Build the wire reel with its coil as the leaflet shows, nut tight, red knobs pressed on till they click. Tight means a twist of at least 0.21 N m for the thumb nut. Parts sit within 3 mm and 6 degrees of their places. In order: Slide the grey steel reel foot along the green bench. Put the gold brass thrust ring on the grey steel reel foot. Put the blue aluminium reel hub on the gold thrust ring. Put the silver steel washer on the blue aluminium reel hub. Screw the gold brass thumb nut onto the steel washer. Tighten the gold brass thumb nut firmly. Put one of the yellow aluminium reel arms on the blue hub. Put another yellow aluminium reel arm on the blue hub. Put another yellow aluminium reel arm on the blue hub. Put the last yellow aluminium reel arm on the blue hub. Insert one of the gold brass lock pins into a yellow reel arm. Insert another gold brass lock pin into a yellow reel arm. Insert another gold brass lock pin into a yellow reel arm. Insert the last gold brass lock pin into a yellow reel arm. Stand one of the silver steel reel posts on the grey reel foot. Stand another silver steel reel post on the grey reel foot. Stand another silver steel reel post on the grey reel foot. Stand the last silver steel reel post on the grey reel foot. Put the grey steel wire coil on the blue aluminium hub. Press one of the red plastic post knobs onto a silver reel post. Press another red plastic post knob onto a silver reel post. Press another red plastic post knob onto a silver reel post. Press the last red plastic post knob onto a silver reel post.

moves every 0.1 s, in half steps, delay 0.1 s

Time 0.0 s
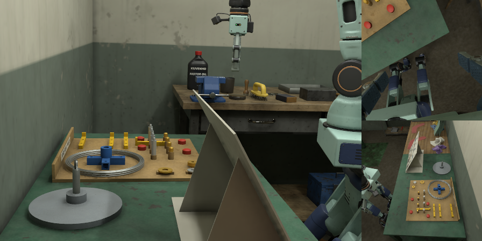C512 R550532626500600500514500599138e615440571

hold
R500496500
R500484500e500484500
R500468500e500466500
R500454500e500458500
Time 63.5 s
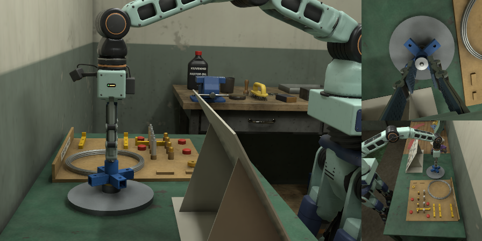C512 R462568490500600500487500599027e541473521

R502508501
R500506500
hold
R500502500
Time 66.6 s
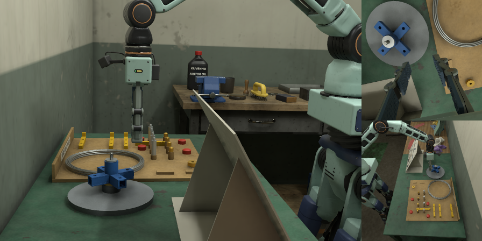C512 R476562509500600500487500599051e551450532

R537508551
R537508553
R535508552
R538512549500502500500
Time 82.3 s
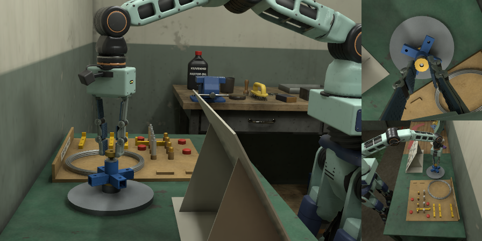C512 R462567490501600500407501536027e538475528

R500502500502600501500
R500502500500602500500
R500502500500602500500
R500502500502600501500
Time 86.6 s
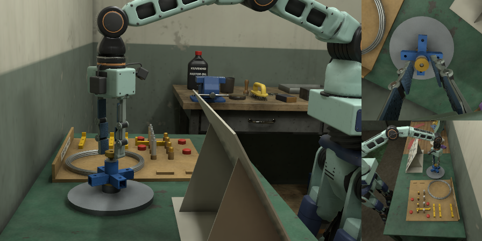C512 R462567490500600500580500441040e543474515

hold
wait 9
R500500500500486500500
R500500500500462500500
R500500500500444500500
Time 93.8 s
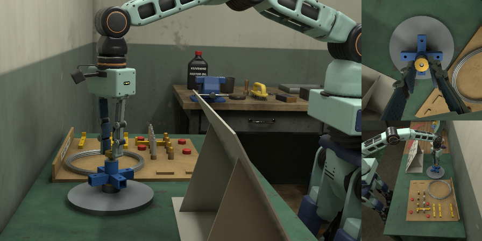C512 R462567490500600500424500565027e539474526

R501500498500530500500
R501500498500532500500
R500500500500530500500
R500500500500530500500
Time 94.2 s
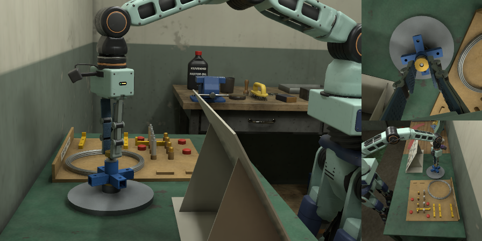C512 R462567490500600500441500581027e539473525

R500500500500530500500
R500500500500530500500
R501500498500530500500
R501500498500532500500
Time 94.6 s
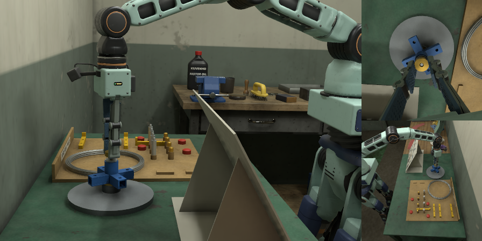C512 R462567490500600500460500592027e540473525

R501500498500530500500
R500500500500530500500
R500500500500530500500
R500500500500530500500
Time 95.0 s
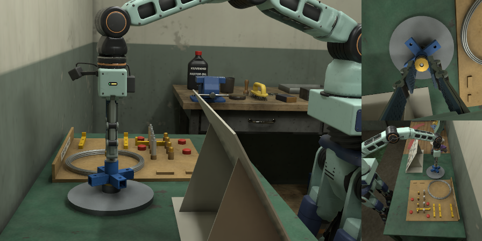C512 R462567490500600500483500599027e540473523

R501500498500530500500
R501500498500532500500
R501500498500524500500
hold
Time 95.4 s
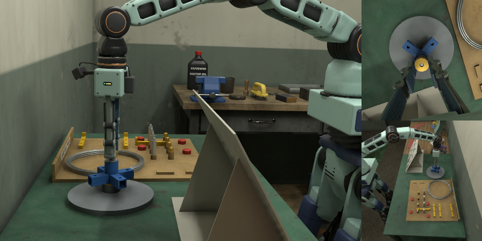C512 R462567490500600500506500600027e541473522

R500500500500502500500
hold
hold
R501500498500516500500
R501500498500546500500
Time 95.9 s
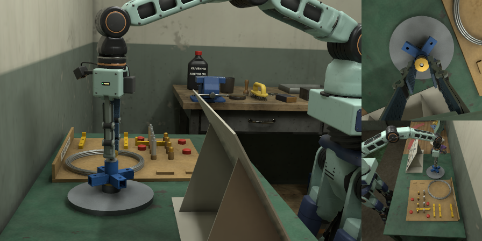C512 R462567490500600500511500599027e541473522

R501500498500564500500
R500500500500572500500
R498500499500572500500
R498500499500570500500
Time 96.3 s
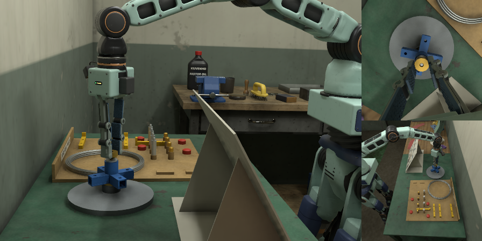C512 R462567490500600500552500586027e541473521

R500500500500570500500
R500500500500572500500
R500500500500572500500
R500500500500570500500
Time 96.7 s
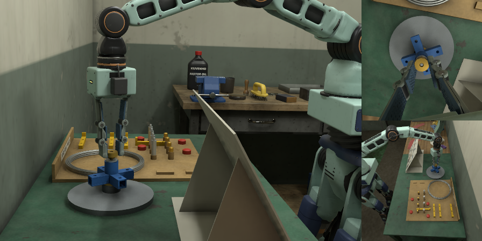C512 R462567490500600500588500547027e542474518

R500500500500572500500
R500500500500570500500
R500500500500572500500
R500500500500574500500
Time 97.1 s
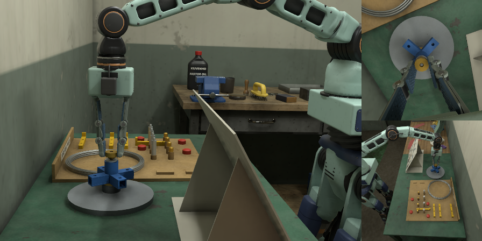C512 R462567490500600500600500496027e543474516

R500500500500572500500
R500500500500570500500
R500500500502572501500
R500500500501572498500
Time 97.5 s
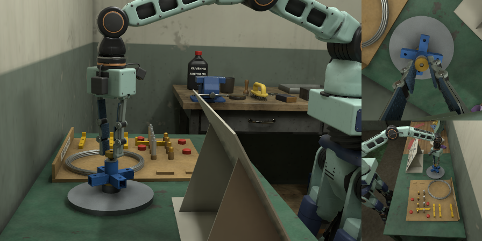C512 R462567490500600500583500444027e544474514

R500500500500556500500
R500500500500526500500
hold
hold
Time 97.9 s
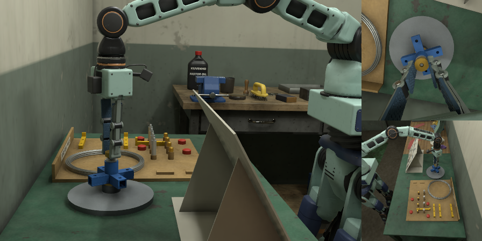C512 R462567490500600500555500417027e544475513

R500500500500500500515
hold
hold
hold
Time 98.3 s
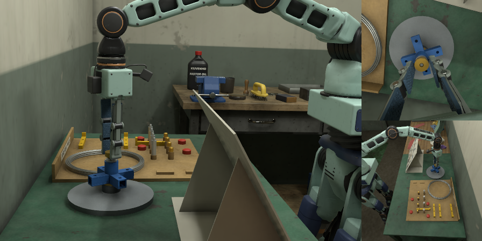C512 R462567490500600500555500416040e544475513

hold
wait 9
R500500500500486500500
R500500500500462500500
R500500500500444500500
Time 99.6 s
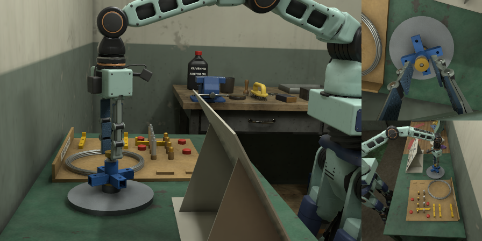C512 R462567490500600500558500419042e544475513

R500500500500440500500
R500500500500440500500
R499500502500438500500
R499500502500438500500
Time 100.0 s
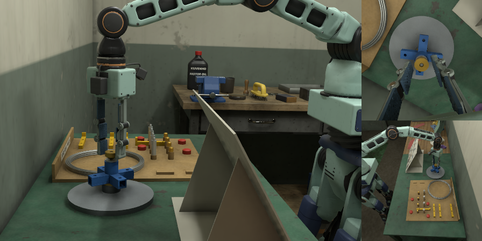C512 R462567490500600500587500451042e543475514

R500500500498438499500
R500500500498438499500
R500500500500438500500
R502500501500440500500
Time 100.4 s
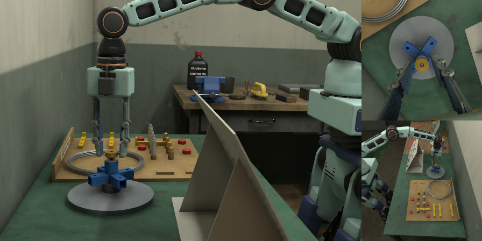C512 R462567491501600499600499496042e543474517

R503500499500440500500
R500500500500440500500
R498500499500438500500
R500500500500440500500
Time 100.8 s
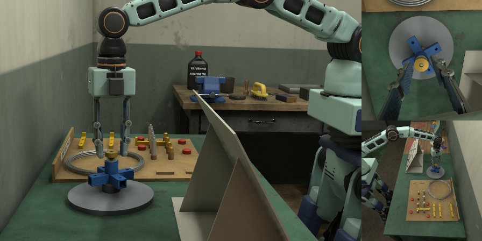C512 R462567490501600500591500542042e542474518

R500500500500440500500
R500498500500438500500
R499500502500438500500
R500500500500438500500
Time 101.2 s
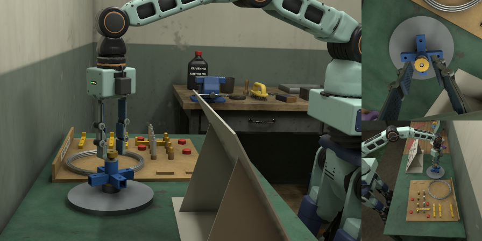C512 R462567490500600500568500574042e541474520

R500500500500438500500
R498500499500440500500
R500500500500440500500
R500500500500440500500
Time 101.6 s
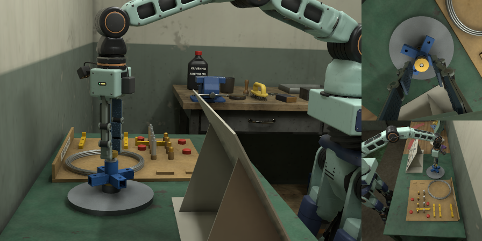C512 R462567490500600500521500598042e541474521

R501500498500440500500
R501500498501440498500
R500500500501438498500
R499500502498438499500
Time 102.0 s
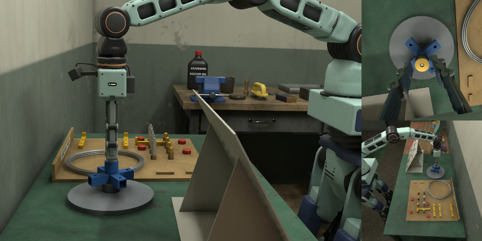C512 R462567490500600501475499597042e540474523

R501502503498454499500
R502500501500478500500
hold
hold
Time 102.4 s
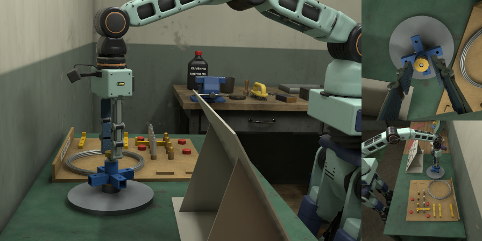C512 R462567490501600500445500583042e540474525

hold
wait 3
R500500500500500500460
R500500500500500500460
R500500500500500500460
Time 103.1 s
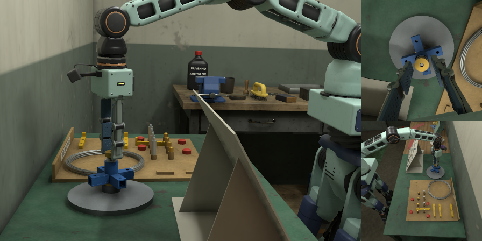C512 R462567490501600500445500584040e540474524

hold
hold
hold
hold
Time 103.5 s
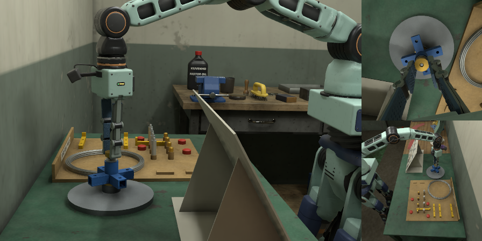C512 R462567490501600500445500583027e540474524

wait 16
R500500500500518500500
R500500500500550500500
R500500500500572500500
R500500500500576500500
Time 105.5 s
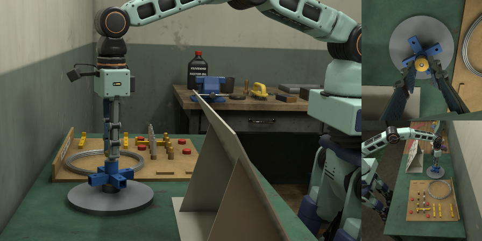C512 R462567490501600500467500594027e540474524

R500500500500578500500
R500500500502580501500
R500500500502580501500
R500500500500578500500
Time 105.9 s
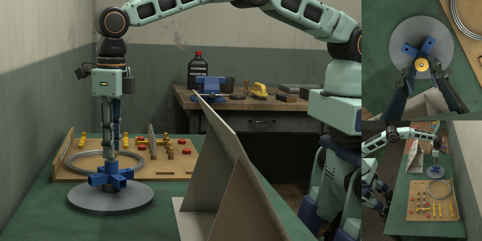C512 R462567490501600500526500597027e541474521

R500500500500580500500
R500500500502580501500
R500500500502578501500
R500500500500580500500
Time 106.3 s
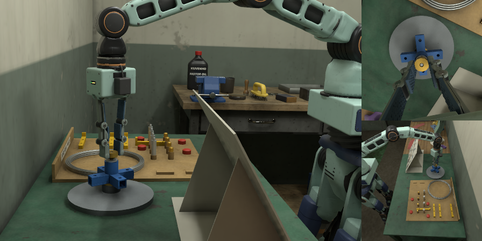C512 R462567490501600500576500565027e542474519

R500500500500578500500
R500500500502578501500
R500500500501580498500
R500500500501578498500
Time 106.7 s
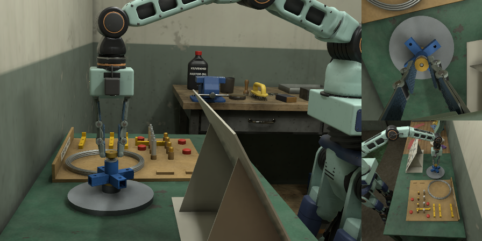C512 R462567490500600500599500511027e543474517

R500500500502578501500
R500500500502578501500
R500500500501578498500
R500500500501580498500
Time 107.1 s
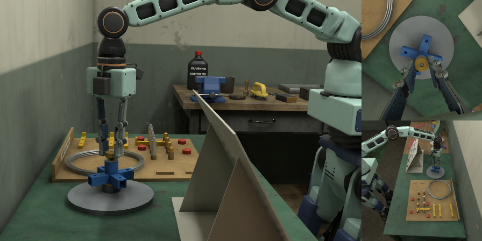C512 R462567490500600499589500454027e544474515

R500500500500580500500
R500500500500562500500
R500500500501530498500
hold
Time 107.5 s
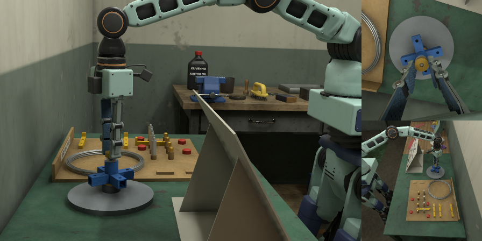C512 R462567490500600499556500417027e544475513

hold
R500500500500500500515
hold
hold
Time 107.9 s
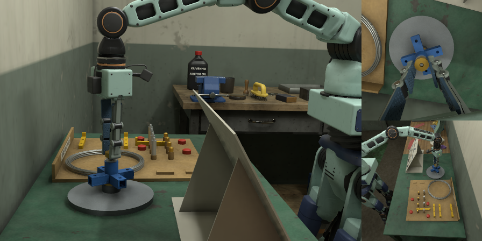C512 R462567490500600500555500416034e544475512

hold
hold
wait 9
R500500500500486500500
R500500500500462500500
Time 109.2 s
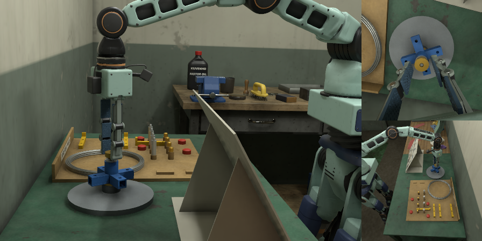C512 R462567490500600500555499416042e544475513

R500500500500444500500
R500500500500438500500
R500500500500438500500
R500500500500440500500
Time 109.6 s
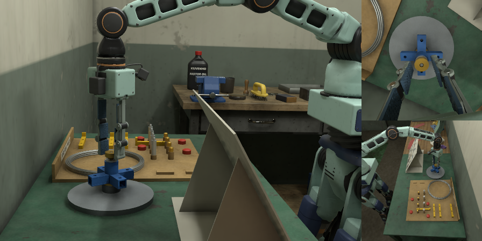C512 R462567490500600500581500442042e544475514

R500500500500440500500
R500500500500440500500
R502500501498440499500
R501500503498440499500
